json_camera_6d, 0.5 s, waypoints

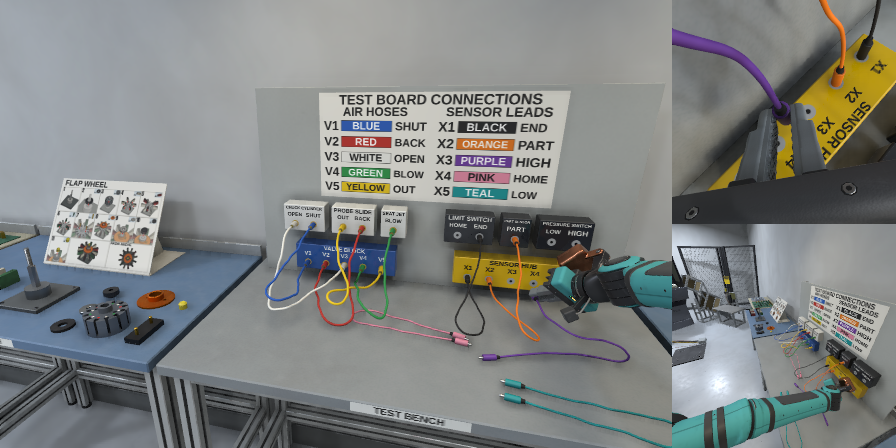R 495 173 982, -32 28 90, -80 -59 -10, 13. Base. Camera 563, -1 -95 -33
{"arm": {"position": [0.495, 0.173, 0.982], "rotation": [-0.509, 0.756, -0.412, -0.798, -0.594, -0.104], "gripper": 0.013}, "base": [0.000, 0.000, 0.000]}

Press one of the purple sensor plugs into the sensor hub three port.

{"arm": {"position": [0.465, 0.165, 1.023], "rotation": [-0.612, 0.713, -0.342, -0.753, -0.658, -0.024], "gripper": 0.000}, "base": [0.000, 0.000, 0.000]}
